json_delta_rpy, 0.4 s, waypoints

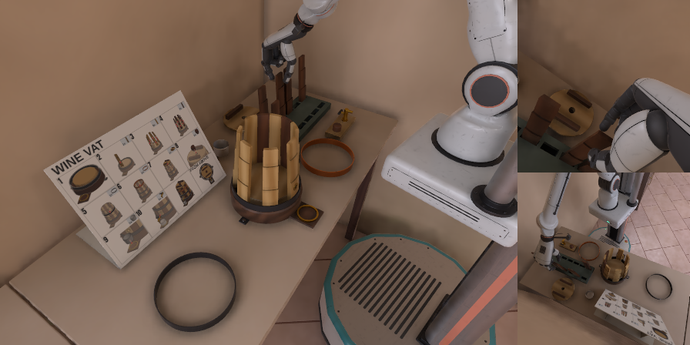R 685 42 956, -6 -2 -100, 97 22 -7, 20, tips 21 38 176, 21 95 178, 9 62 106, -14 57 94, -30 55 85. Camera -69 865 1533, 53 -51 -68, -69 -72 0

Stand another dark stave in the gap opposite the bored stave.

{"arm": {"grip": 0.08, "thumb": {"thumb_x": 0.1, "thumb_y": 5.8, "thumb_z": 0.0}, "index": {"index_x": 0.2, "index_y": -6.5, "index_z": 0.1}, "middle": {"middle_x": -0.1, "middle_y": -0.1, "middle_z": 0.0}, "ring": {"ring_x": -0.1, "ring_y": 0.1, "ring_z": 0.0}, "little": {"little_x": 0.3, "little_y": -0.2, "little_z": 0.4}}}
